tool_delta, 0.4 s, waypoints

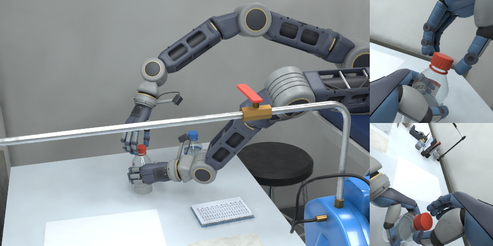R -141 644 1379, -1 100 0, -49 0 -87, 43, tips 12 12 105, 17 67 106, 4 67 106, -11 68 102. L -149 722 1396, -53 33 78, 83 1 55, 36, tips 13 -15 104, 17 -63 104, 4 -65 105, -10 -69 102. Camera 787, -1 38 92, 100 2 0

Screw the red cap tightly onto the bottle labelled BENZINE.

R498498502500501448500t500500500i500500500m500500500r500500500 L495501502500500499485t502465488i500519495m500510497r500507499
